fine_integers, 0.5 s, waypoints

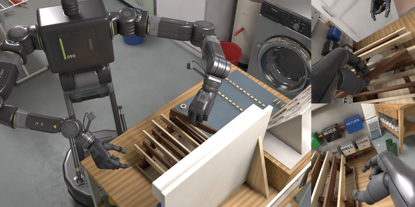R 556 77 1009, 4 82 -57, 100 -5 0, 30, tips 15 16 124, 15 78 126, 7 44 74, -10 40 66, -21 39 60. L 507 369 1072, 2 -2 -100, -63 77 -3, 3, tips 16 -38 124, 24 -56 125, 8 -55 125, -10 -43 56, -22 -41 51. Base. Camera 1331 5 2107, -67 17 -72, 27 96 -2
55608,7703,100852,-16941,-16037,-8806,3029,1530,1573,12442,1534,7817,12568,661,4386,7441,-986,3991,6591,-2117,3871,5984,50700,36881,107243,-10556,29457,-471,284,1564,-3757,12389,2389,-5561,12515,752,-5522,12526,-1033,-4303,5570,-2183,-4139,5083,0,0,0

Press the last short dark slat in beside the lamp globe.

55646,7668,100833,-16937,-16035,-8808,3041,1522,1577,12442,1527,7890,12563,663,4393,7367,-990,3990,6576,-2090,3864,5991,53540,30183,105965,-7056,30527,-606,0,1712,-5373,11784,2174,-4777,12240,572,-4600,12079,-1010,-4249,5575,-2141,-4135,5080,-2,-3,-1
